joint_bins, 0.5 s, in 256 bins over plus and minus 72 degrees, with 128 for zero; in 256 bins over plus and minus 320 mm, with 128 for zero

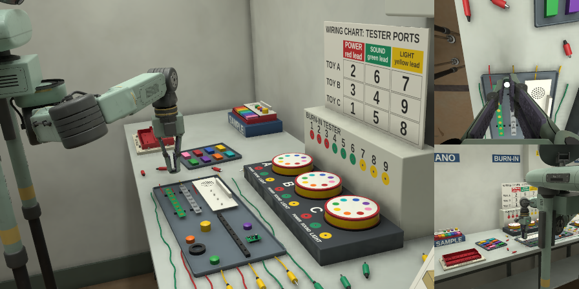R joints 77 100 -79 136 -75 91 -30, 547 -44 71, 0 -1 -100, 100 1 0, 9. Torso joints 618. Base. Camera 420 -1267 522, 20 93 -31, 97 -24 -9

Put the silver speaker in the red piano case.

83 135 123 121 130 121 165 14 128 128 128 128
